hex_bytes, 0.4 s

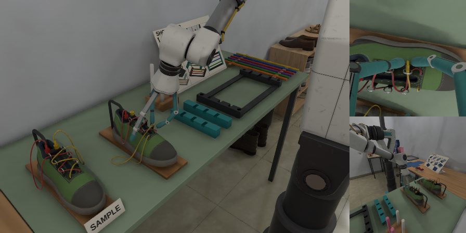R -64 511 746, -24 96 11, 41 20 -89, 76, tips 0 -13 200, 12 6 200, -93 53 196. Camera 1419, 0 54 84, 100 -1 0

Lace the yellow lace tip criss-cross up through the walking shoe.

7FF7FB80380080080097D80082A7FE7CB7E07FE800800800
